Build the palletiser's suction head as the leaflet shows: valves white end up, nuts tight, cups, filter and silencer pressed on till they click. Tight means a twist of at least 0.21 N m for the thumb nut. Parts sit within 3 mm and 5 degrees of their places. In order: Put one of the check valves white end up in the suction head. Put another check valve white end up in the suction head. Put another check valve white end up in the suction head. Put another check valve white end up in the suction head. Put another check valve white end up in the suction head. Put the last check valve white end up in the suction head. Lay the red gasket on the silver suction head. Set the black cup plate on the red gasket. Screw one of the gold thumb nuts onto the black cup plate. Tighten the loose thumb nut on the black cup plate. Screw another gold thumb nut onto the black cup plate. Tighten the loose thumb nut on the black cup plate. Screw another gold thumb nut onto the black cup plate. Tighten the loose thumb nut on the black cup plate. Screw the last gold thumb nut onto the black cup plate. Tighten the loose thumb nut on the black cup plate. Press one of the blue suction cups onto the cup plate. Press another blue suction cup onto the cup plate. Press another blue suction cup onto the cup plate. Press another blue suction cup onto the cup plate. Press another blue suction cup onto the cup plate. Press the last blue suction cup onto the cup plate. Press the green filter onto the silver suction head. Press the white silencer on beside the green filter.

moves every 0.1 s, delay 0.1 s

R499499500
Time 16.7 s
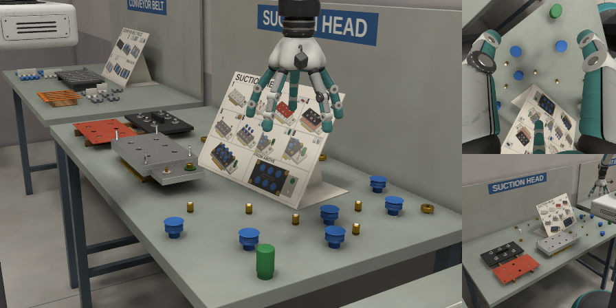C518 R533562498500600500447500585158t500410647i585472647m553573647r447573647l415472647e460431513

R499500501t500504500i496501500m498497500r502497500l504501500
R499502502t500507500i493502500m496494500r504494500l507502500
R499505503t500510500i491503500m494492500r506492500l509503500
R499507504t500510500i491503500m494492500r506492500l509503500
R499508505t500508500i490503500m494492500r506492500l510503500
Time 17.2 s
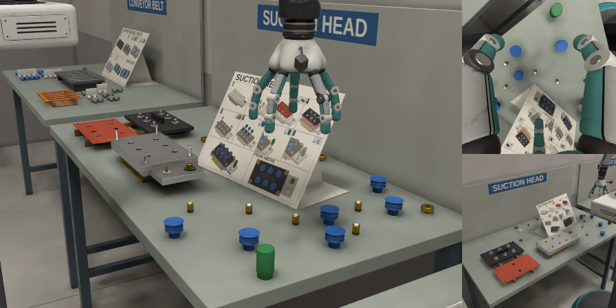C518 R534564499500600500447500585149t500418647i578474647m548567647r452567647l422474647e461431513

R500509505t500506500i490503500m494492500r506492500l510503500
R500511506t500505500i490504500m494491500r506491500l510504500
R500514507t500506500i490504500m494491500r506491500l510504500
R501515507t500507500i490504500m494491500r506491500l510504500
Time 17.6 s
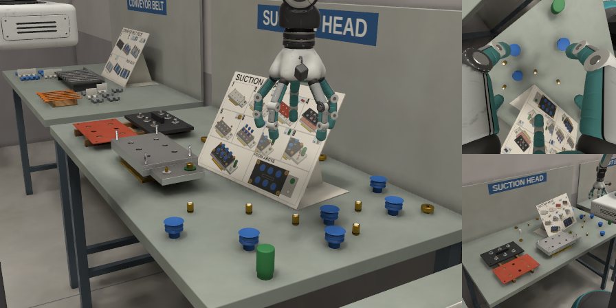C518 R534569501500600500447500585125t500427647i566478647m541556647r459556647l434478647e463434514

R501516508t500508500i489503500m493491500r507491500l511503500
R501517509t500508500i489503500m493491500r507491500l511503500
R501517509t500508500i489503500m493491500r507491500l511503500
R500518509t500508500i489504500m493491500r507491500l511504500
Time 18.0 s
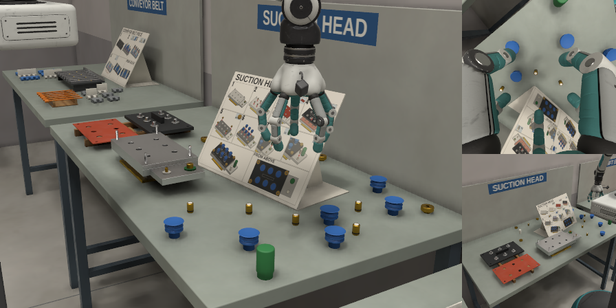C518 R535576505500600500447500585101t500437647i553483647m533545647r467545647l447483647e466439516

R500518509t500508500i489504500m493491500r507491500l511504500
R501518509t500509500i489504500m493490500r507490500l511504500
R501518510t500510500i489504500m493490500r507490500l511504500
R501517509t500511500i489503500m493490500r507490500l511503500
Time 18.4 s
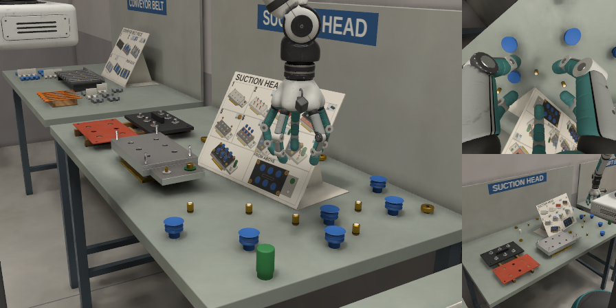C518 R536586510499600500447500585073t500449647i539488647m524533647r476533647l461488647e471447518

R501517509t500511499i489503499m493491499r507491499l511503499
R500518509t500511499i489503499m493491499r507491499l511503499
R501518509t500511500i494502500m497495500r503495500l506502500
R501518509t500511500i495502500m497496500r503496500l505502500
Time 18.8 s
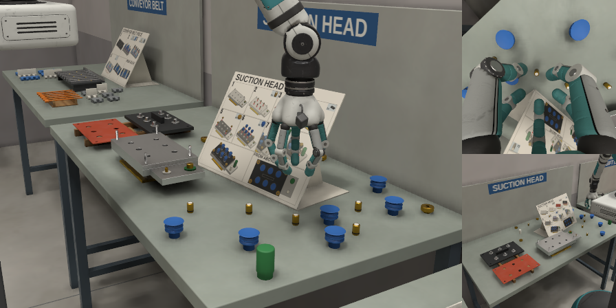C518 R537593513500600500447500585048t500461646i528491647m517523647r483523647l472491647e473451519

R501518509t500511500i497501500m498497500r502497500l503501500
R501517509500500499500t500501499i497501499m498498499r502498499l503501499
R500517509t500506497i488504495m492490495r508490495l512504495
R501516508t500502500i499500500m500499500r500499500l501500500
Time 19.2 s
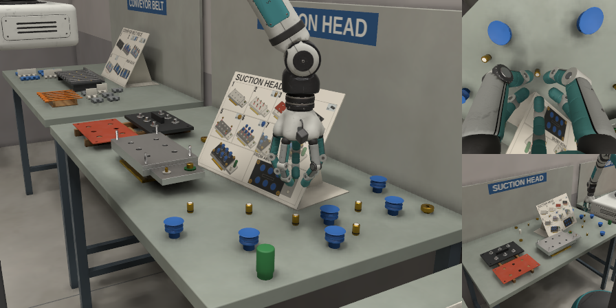C518 R538602517500600500447500585034t500473646i523493647m514519647r486519647l477493647e476458521

R501514507
R500513507t500501501
R500511506t500502499i497501499m498498499r502498499l503501499
R500509505t500508496i488504494m492490494r508490494l512504494
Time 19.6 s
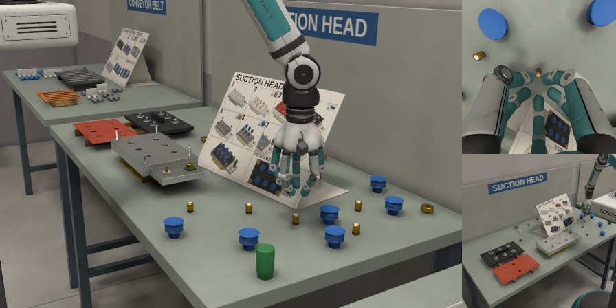C518 R539609520500600500447500585030t500475646i521493646m513517646r487517646l479493646e478464523

R500507504t500501501i501500501m501501501r499501501l499500501
R499506503t500501500i499501499m499499499r501499499l501501499
R500504502t500497502i508498503m505506503r495506503l492498503
R500502502t500499501r497504502
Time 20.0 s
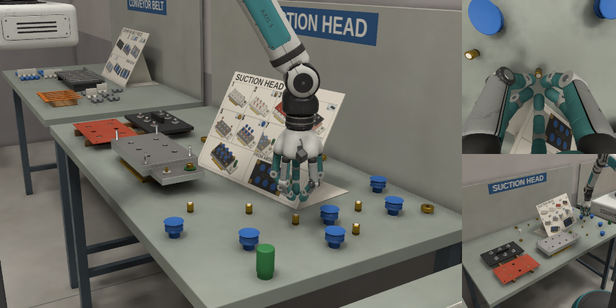C518 R539613522500600500447500585023t500478645i517494645m511515645r489515645l483494645e478468524

hold
Ri502499501m501502501l498499501
hold
hold
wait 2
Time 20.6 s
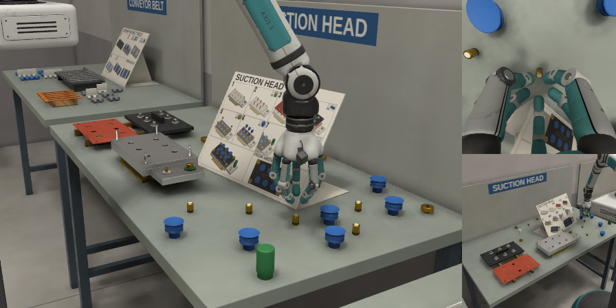C518 R540613523500600500447500585029t500477646i522493647m513518647r487518647l478493647e479469525

R498498499
hold
hold
R499500500
R499506501
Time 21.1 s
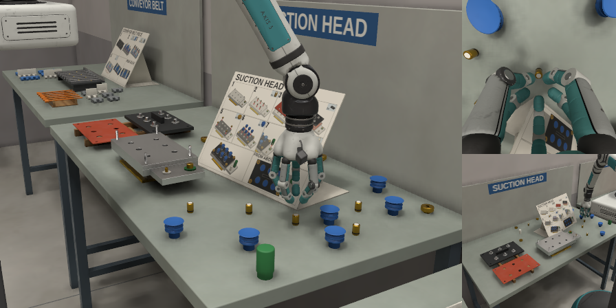C518 R539613523500600500447500585030t500477646i522493647m513518647r487518647l478493647e479468524

R499513501
R499519500
R499521500
R498519500
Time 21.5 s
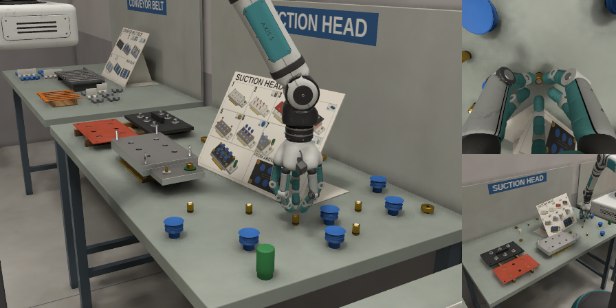C518 R539620523500600500447500585030t500477646i522493647m513518647r487518647l478493647e479473525

R499513500
R499506500
hold
hold
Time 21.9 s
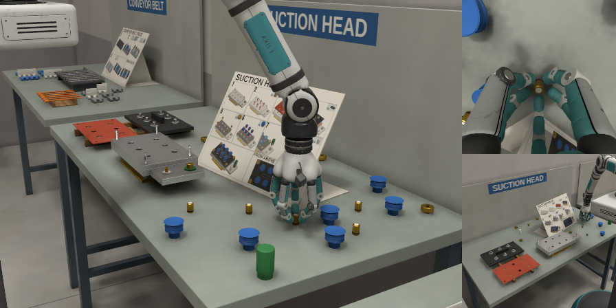C518 R539625523500600500447500585030t500477646i522493647m513518647r487518647l478493647e480479524

R499499500500501500500t500501500i499500500m499499500r501499500l501500500
Rt500505500i495501500m497496500r503496500l505501500
R499499500500501500500
Rt500505500i495502500m497496500r503496500l505502500
R499499500500501500500t500505500i495502500m497496500r503496500l505502500
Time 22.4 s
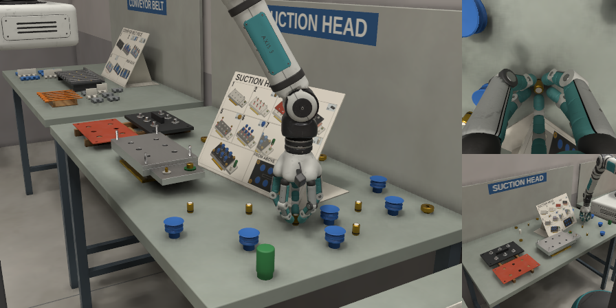C518 R539625523500600500448500586023t500481646i519493647m511516647r488516647l481493647e480479525

Rt500505500i495502500m497496500r503496500l505502500
R499499500500501500500t500505500i495502500m497496500r504495500l505502500
Rt500501500i495502500m497495500r502497500l505502500
R499497500500501500500t500502499i496501498m498497498r503496498l504501498
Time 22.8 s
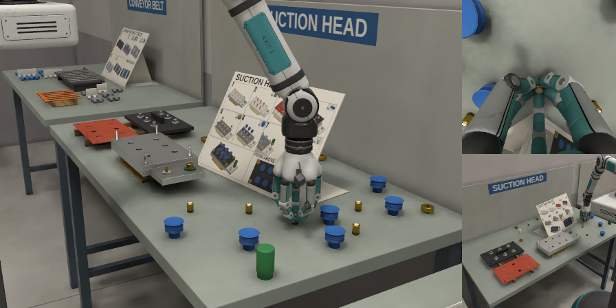C518 R539625523500600500450500587013t500486647i514495648m509512648r491512648l486495648e480479525

R498494500t500506496i491503494m494492494r506491494l509503494
R498486501500498499500t500511494i486505490m491488490r509487490l514505490
R495477505500497499500t500511493i485505490m490487490r510486489l515505490
R485471519500498500500r510487490
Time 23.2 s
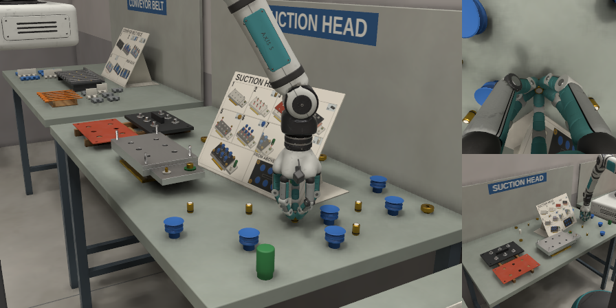C518 R539622523500600500449500586011t500487646i513496647m508511647r492511647l487496647e480476525

R473469534t500510494m491488491
R465473544
R461479549
R460483551
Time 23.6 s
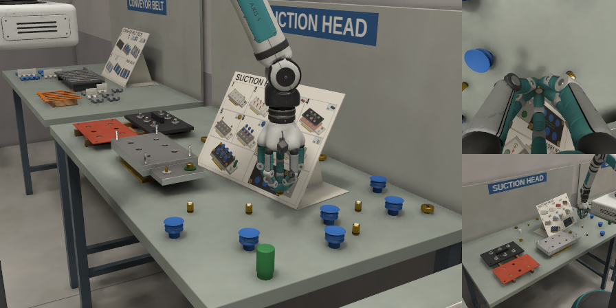C518 R529610536501600500448500585011t500487646i512496646m508511646r492511647l488496646e476460533

R460485551
R460487551
R459488551
R459489552
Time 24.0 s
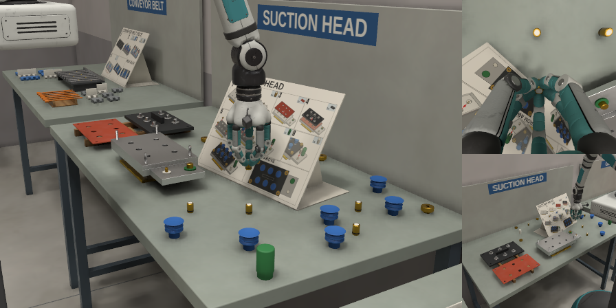C518 R510603562501600499448501585011t500487646i512496646m508511646r492511647l488496646e467447552

R460490552
R459491551
R459491551
R459492551
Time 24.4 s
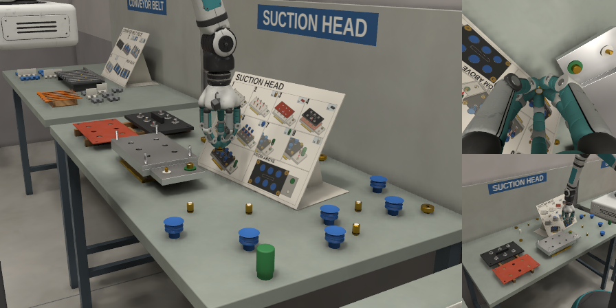C518 R494600583501600499448501585011t500487646i512496646m508511646r492511647l488496646e460443565

R458493550
R457494549
R457494549
R457495549
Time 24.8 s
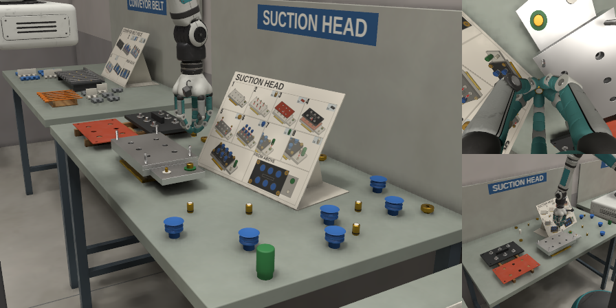C518 R476597606501600499448501585011t500487646i512496646m508511646r492511647l488496646e447440579

R456497548
R457501546
R460504542
R470508530
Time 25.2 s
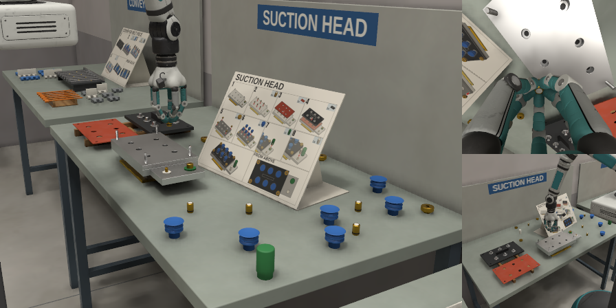C518 R457596628501600499448501585011t500487646i512496646m508511646r492511647l488496646e433441592

R482511518
R492508507
hold
Rt500510495m490488491r509486490
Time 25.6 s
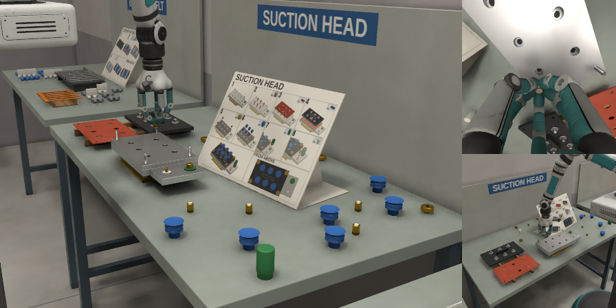C518 R448600638500600499448501585011t500487646i512496646m508511646r492511647l488496646e427446598

hold
hold
hold
hold
R501499498
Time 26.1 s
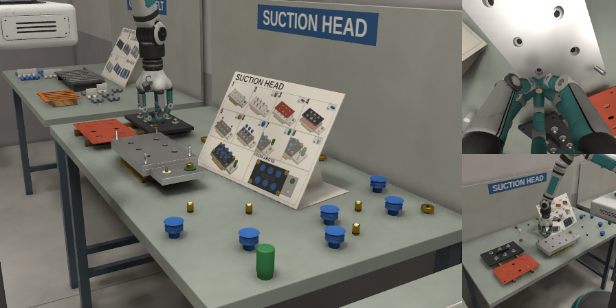C518 R448600638500600500448500585011t500487646i512496646m508511646r492511647l487496646e427446598

hold
hold
hold
R499507498
R499516498
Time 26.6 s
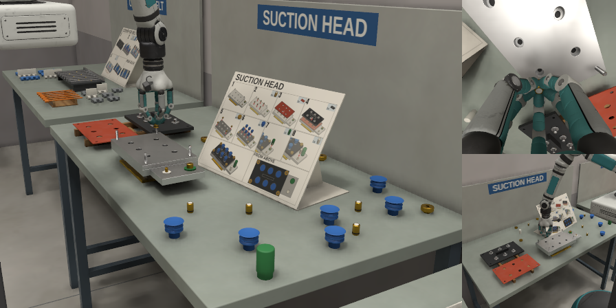C518 R448600638500600500448500585011t500487646i512496646m508511646r492511647l487496646e428446598

R499518498
R499517498
R499512498
R500508498
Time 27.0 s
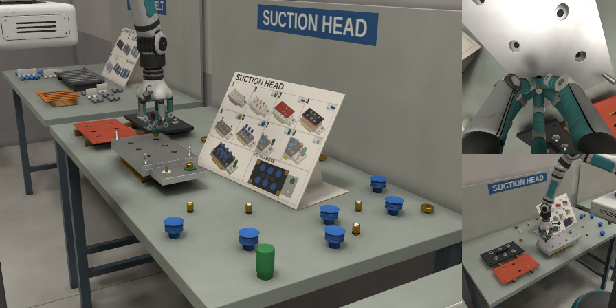C518 R448608638500600500448500585011t500487646i512496646m508511646r492511647l487496646e429452600

R500506498
R500505499
R500503499
hold
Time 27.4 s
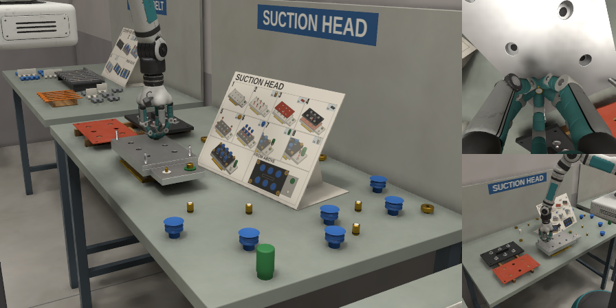C518 R448612638500600500448500585011t500487646i512496646m508511646r492511647l487496646e430455602

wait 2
Rt500505497i493502496m495494496r505493495l507502496
R500498499t500500499i499500500m500499500r500499500l501500500
Rt500499500i501500500m500501500r500501500l499500500
R499498498m500501500
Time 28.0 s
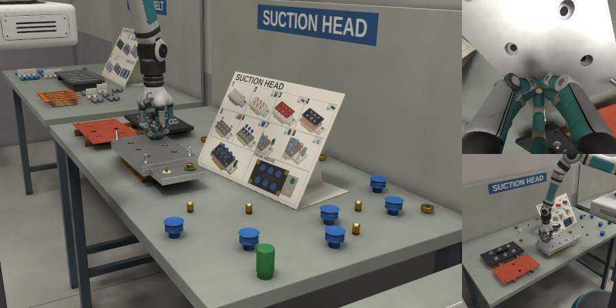C518 R448612638500600500448500585012t500486646i513495647m508511647r491511647l487495647e430455601

Rt500499500i501500499m500501499r500500499l499500499
Rm501501499r499500499
R500499499t500495499i505498499m503504499r497504499l496499499
Rt500494500i506498500m504505500r495507499l494498500
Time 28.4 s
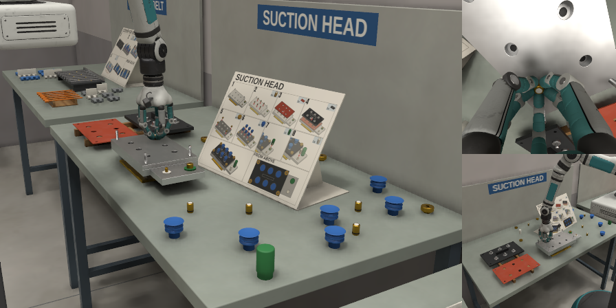C518 R448611638500600500448500585015t500484647i515495646m509513646r491512647l485495646e429455601

Rr497505500
R500497499t500498501i502500501m501502501r499502501l497499501
R500489499t500498500i503500500m501502500r499502500l498499500
R501480499i502500500l498500500
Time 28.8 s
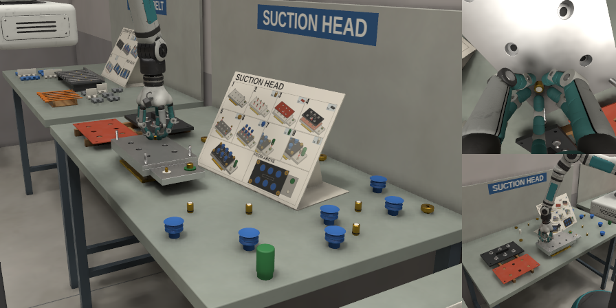C518 R448611638500600500448500585027t500479647i520493646m513517646r487518646l480493646e429455601

R508476504
R516477509
R519484511
R517492510
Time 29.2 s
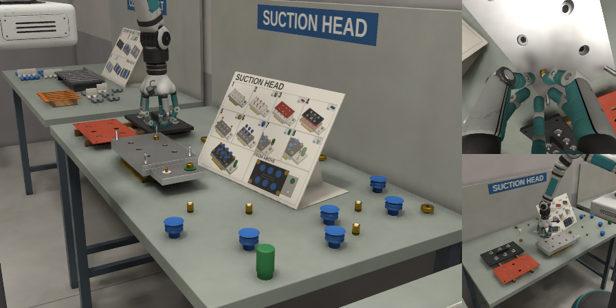C518 R452602640500600500448500585030t500477646i522493646m513518646r486519646l478493646e430449598

R510497505
R503498501
hold
hold
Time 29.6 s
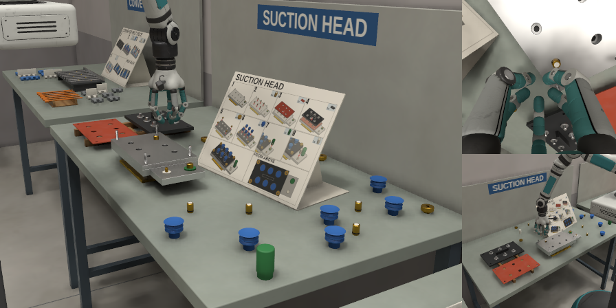C518 R457600643500600500448500585030t500477646i522493646m513518646r486519646l478493646e431449598

hold
hold
B503500500
B511500500
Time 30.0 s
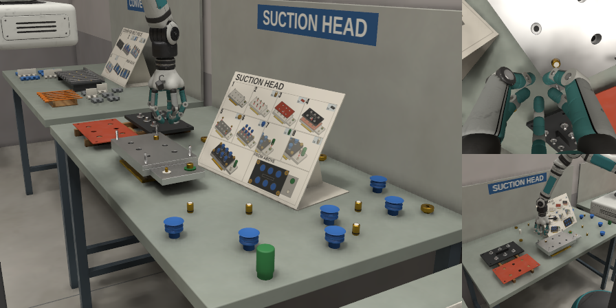C518 R456600643500600500448500585030t500477646i522493646m513518646r486519646l478493646e431449598

B522500500
B531501500
B537501500
B538501500
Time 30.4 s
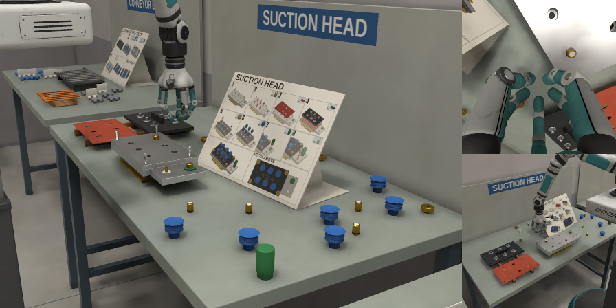C518 R465600649500600500448500585030t500477646i522493646m513518646r486519646l478493646e439449603

B535501500
B529500500
B520500500
B509500500
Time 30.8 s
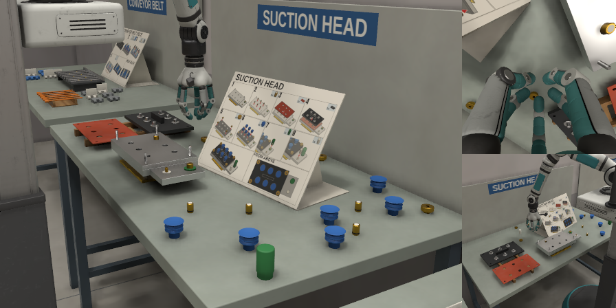C518 R478601657500600500448500585030t500477646i522493646m513518646r486519646l478493646e451449611

hold
hold
hold
hold
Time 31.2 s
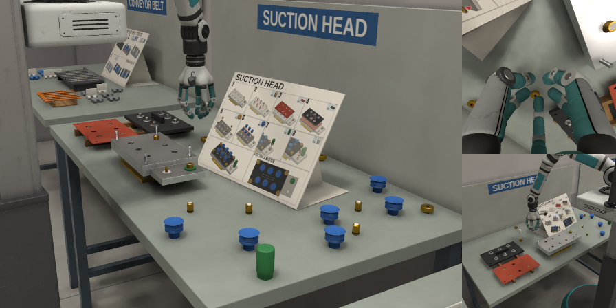C518 R478600657500600500448500585030t500477646i522493646m513518646r486519646l478493646e453449612

hold
hold
hold
hold
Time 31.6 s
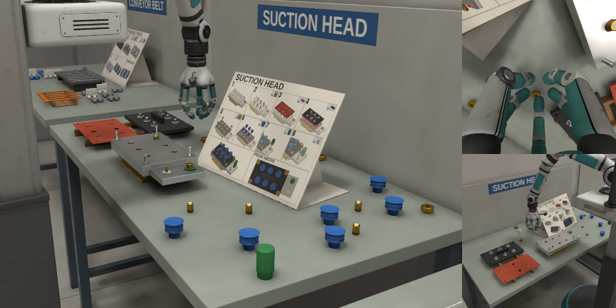C518 R479600657500600500448500585030t500477646i522493646m513518646r486519646l478493646e453449612

R500502499
R500507499e500510501
R500513499e500516500
R500518498e500520500
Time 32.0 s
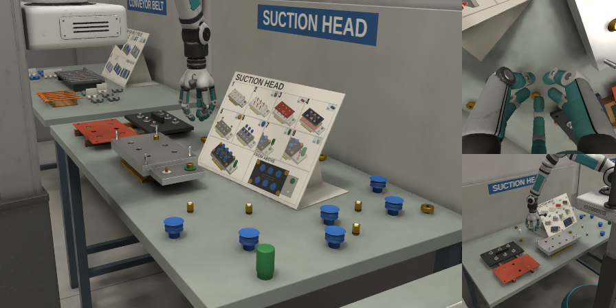C518 R479604657500600500448500585030t500477646i522493646m513518646r486519646l478493646e453453612

R500523498e501524502
R499523498e501524502
R499520499e500522501
R500518500e499521500
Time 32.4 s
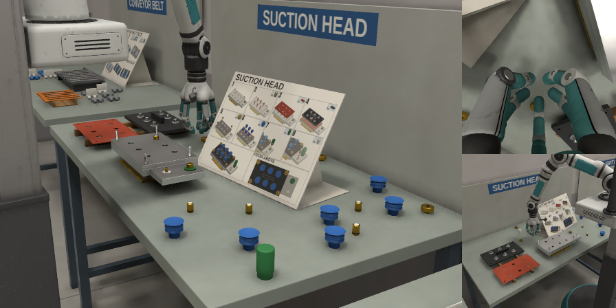C518 R479614657500600500448500585030t500477646i522493646m513518646r486519646l478493646e454463613

R500520499e500522500
R500520499e500522501
R500518499e500520500
R500519499e500521500
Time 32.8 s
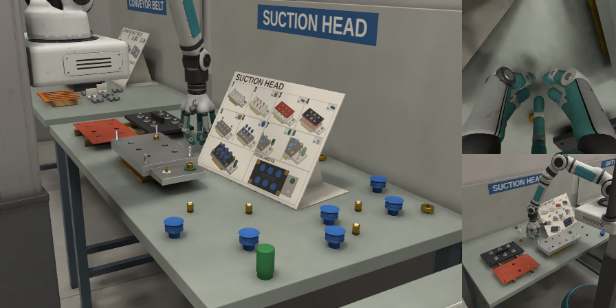C518 R479622657500600500448500585030t500477646i522493646m513518646r486519646l478493646e454470613

R499520498e500522500
R499520499e500522500
R500520499e500523501
R499527498e501527502
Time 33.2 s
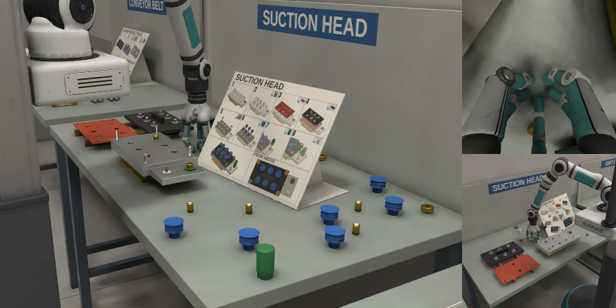C518 R479629658501600500448500585029t500478645i521493645m513518645r487519645l479493645e453479612

R499537498t500502500i496501499m498497499r502497499l504501499e502532504
R499544497t500505499i492502497m495494497r505493497l508503497e503536505
R502502502499500501500t500508498i488504495m491490495r507489495l513505495e499500498
R500499500t500503500l509505497e501492503
